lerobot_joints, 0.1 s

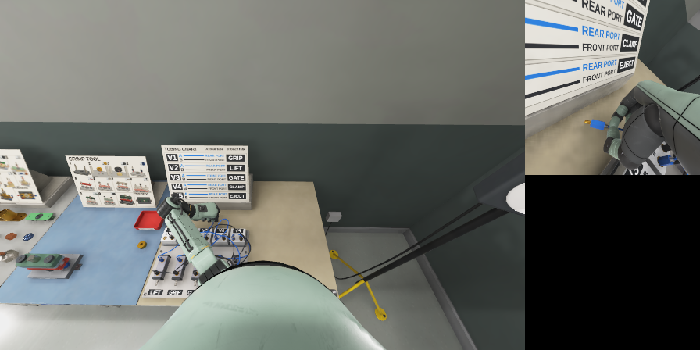R joints -43 23 75 -37 -105 103, 551 266 60, 5 3 -100, 39 -92 -1, 0, tips 22 48 129, 26 60 130, 8 52 79, -13 49 71. Torso joints 705. Base. Head 0 49. Camera 108 0 903, 66 0 -75, 0 -100 0
{"j1.pos": -42.8, "j2.pos": 23.0, "j3.pos": 74.6, "j4.pos": -36.8, "j5.pos": -105.3, "j6.pos": 103.3, "grip.pos": 0, "thumb_x.pos": 22.1, "thumb_y.pos": 47.6, "thumb_z.pos": 128.5, "index_x.pos": 25.7, "index_y.pos": 60.3, "index_z.pos": 130.0, "middle_x.pos": 8.3, "middle_y.pos": 52.3, "middle_z.pos": 79.0, "ring_x.pos": -13.5, "ring_y.pos": 49.5, "ring_z.pos": 71.4, "t1.pos": 705.0, "forward.pos": 0.0, "left.pos": 0.0, "turn_left.pos": 0.0, "pan.pos": 0.1, "tilt.pos": 48.8}

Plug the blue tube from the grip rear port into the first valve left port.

{"j1.pos": -43.0, "j2.pos": 23.2, "j3.pos": 77.5, "j4.pos": -37.4, "j5.pos": -108.1, "j6.pos": 101.4, "grip.pos": 0, "thumb_x.pos": 24.5, "thumb_y.pos": 64.7, "thumb_z.pos": 118.4, "index_x.pos": 29.1, "index_y.pos": 44.2, "index_z.pos": 118.8, "middle_x.pos": 8.3, "middle_y.pos": 52.8, "middle_z.pos": 76.5, "ring_x.pos": -13.5, "ring_y.pos": 50.4, "ring_z.pos": 68.4, "t1.pos": 705.0, "forward.pos": 0.1, "left.pos": 0.0, "turn_left.pos": 0.0, "pan.pos": 0.1, "tilt.pos": 48.8}
